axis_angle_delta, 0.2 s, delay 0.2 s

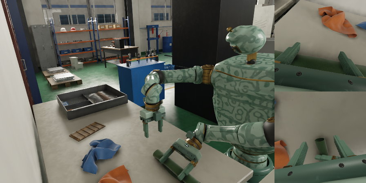R 579 -161 112, 0 0 -100, -100 0 0, 68. L 612 -1 37, 89 0 -45, 1 -100 0, 100. Base. Camera 1004 447 570, -47 -82 -32, -85 52 -7

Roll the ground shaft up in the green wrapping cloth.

right position: 0.0 0.0 0.0
left position: 1.5 0.0 -0.7; rotation: 0.62 0.76 -0.20 0.4
